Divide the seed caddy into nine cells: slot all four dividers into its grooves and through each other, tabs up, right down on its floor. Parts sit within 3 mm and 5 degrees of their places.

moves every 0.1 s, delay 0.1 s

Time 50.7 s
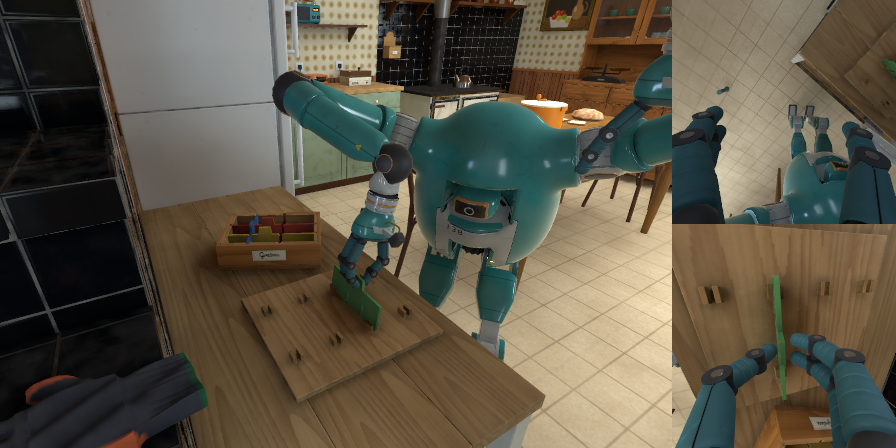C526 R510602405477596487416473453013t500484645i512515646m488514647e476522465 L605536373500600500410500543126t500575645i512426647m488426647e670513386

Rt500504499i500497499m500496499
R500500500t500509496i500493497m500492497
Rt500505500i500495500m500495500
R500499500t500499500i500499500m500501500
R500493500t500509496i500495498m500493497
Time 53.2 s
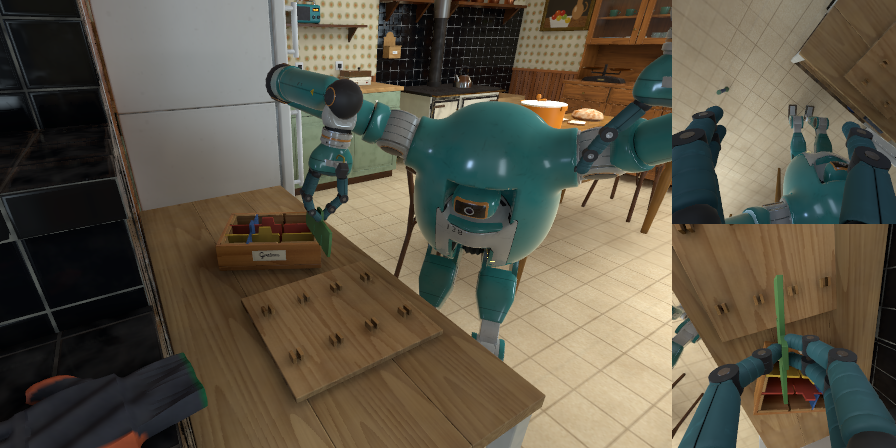C526 R489577433480598494407479470000t500491644i512508645m488508646e467520500 L605536373500600500410500543126t500575645i512426647m488426647e670513386

R467500543501511497500
R466501543501510498500
R467501542502510498500
R469504540502510497500
R471507536501509498500
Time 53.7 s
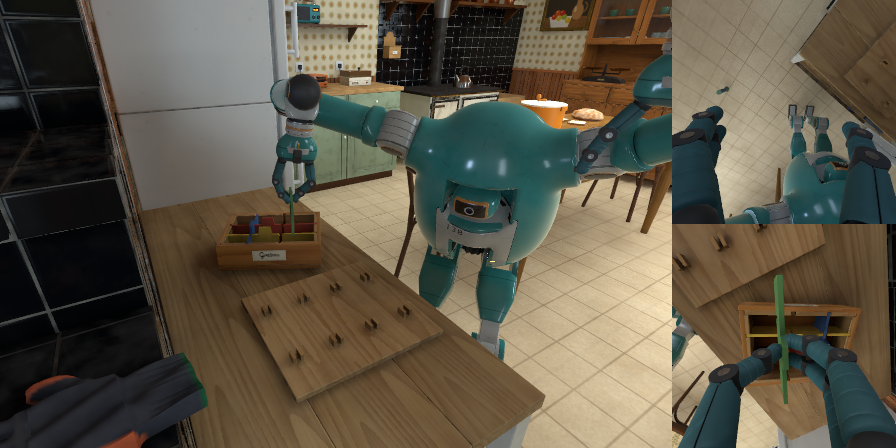C526 R471578457485599499402485488000t500491644i512508645m488508646e466533527 L605536373500600500410500543126t500575645i512426647m488426647e670513386

R480510526501505499500e509510526
R490512515501502500500e507503516
R496508506
hold
hold
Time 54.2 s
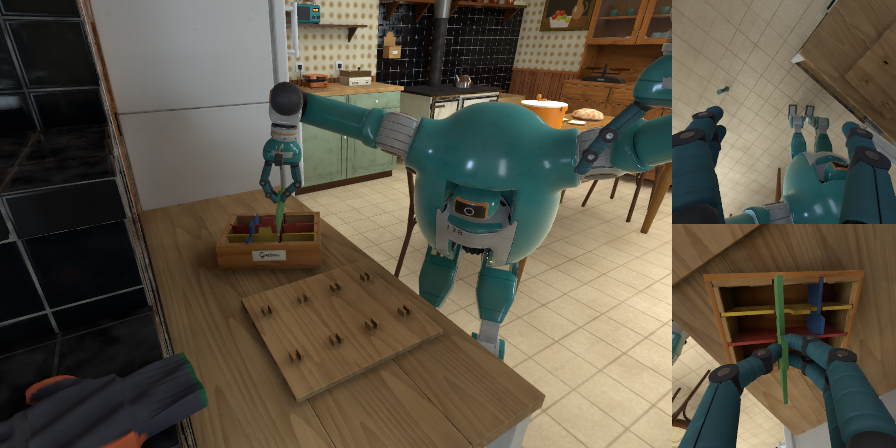C526 R464582467487599501401487495000t500491644i512508645m488508646e470539540 L605536373500600500410500543126t500575645i512426647m488426647e670513386

hold
R500506499
R500512499500500499500
R500513500
R500511500
R500510500
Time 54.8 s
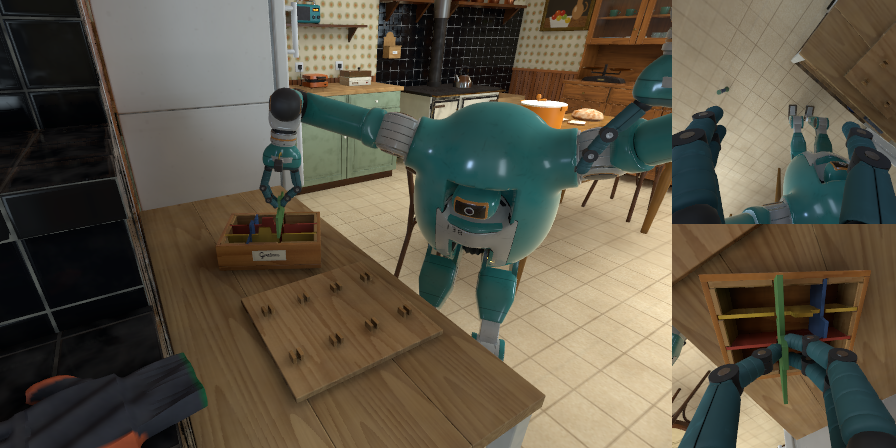C526 R463586467487599501401487495000t500491644i512508645m488508646e471539540 L605536373500600500410500543126t500575645i512426647m488426647e670513386

R500509500
R500511500
R500514500
R500516500499500500500
R499516500
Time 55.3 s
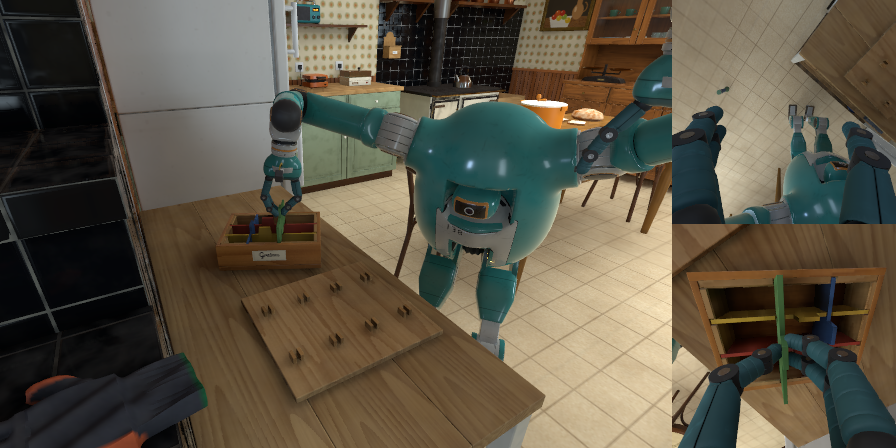C526 R463592467487599502401488495000t500491644i512508645m488508646e471539541 L605536373500600500410500543126t500575645i512426647m488426647e670513386

R499516501
R500515500
R500513500
R500509500
R500506500
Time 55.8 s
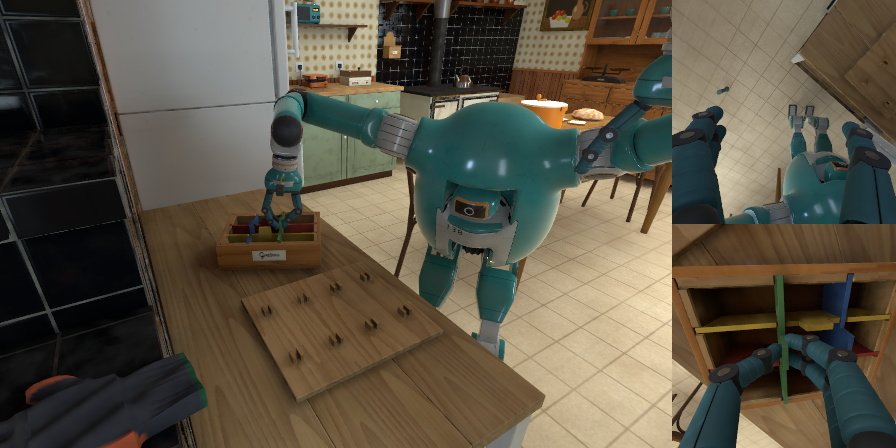C526 R463601467488599501401488495000t500491644i512508645m488508646e471539541 L605536373500600500410500543126t500575645i512426647m488426647e670513386

R500505500e499503500
hold
hold
hold
hold
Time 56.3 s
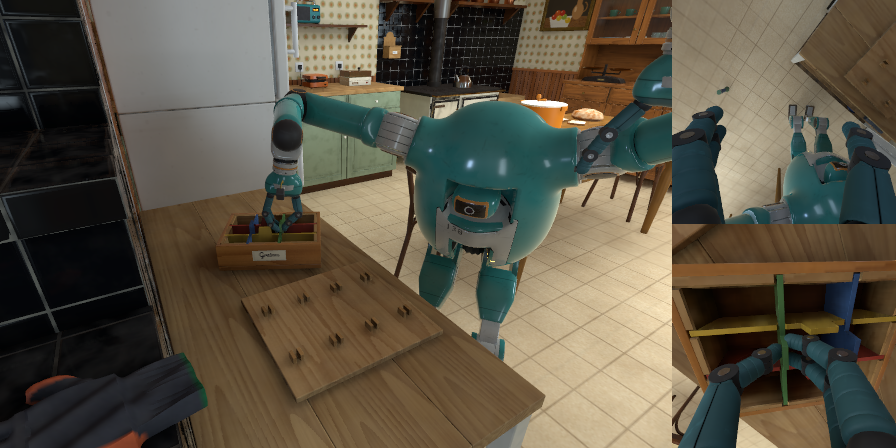C526 R463603467487599500401487495000t500491644i512508645m488508646e471539541 L605536373500600500410500543126t500575645i512426647m488426647e670512386

Rt500518491i500486494m500485493
R500500500t500506497i500495498m500495498
R500498500t500499500i500501500m500501500
R500496500t500498500i500502500m500502500
R500491500t500497500i500503500m500503500
R501484501t500501500i500500499m500499500
R502473501t500496500i500504500m500505500
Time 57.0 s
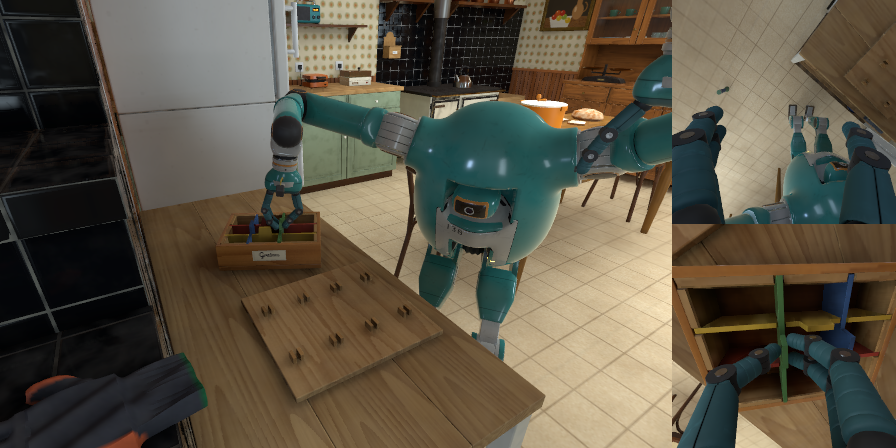C526 R463600467487599500401487495006t500488645i512511646m488511646e471539541 L605536373500600500410500543126t500575645i512426647m488426647e670512386

R503463501t500487500i500513500m500514500
R509459501t500477501i500522501m500523500
R517460502t500472501i500527501m500527501e497500494
R525465504i500521501m500521501
R529471505m500513500
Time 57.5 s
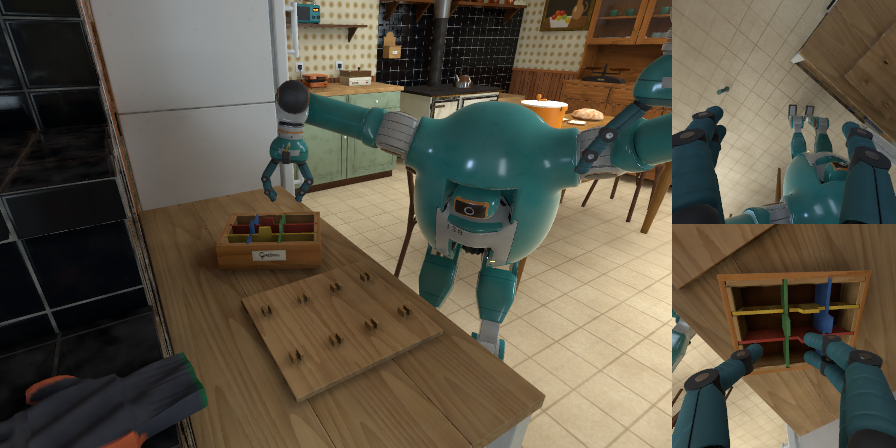C526 R469580468487599500401487495053t500464646i512534647m488534647e471539541 L605536373500600500410500543126t500575645i512426647m488426647e670513386

R523480504i500506500
R515488502
R507494501
hold
hold
